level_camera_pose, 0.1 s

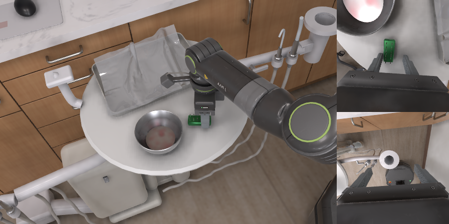R 422 513 901, 0 100 0, 94 0 34, 110. L 26 726 506, 0 100 0, 8 0 100, 52. Camera 746, -8 81 58, 100 10 0
R606628475500600500594500534110 L506682377500600500508500600052

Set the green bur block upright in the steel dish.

L506682377500600500508500600015
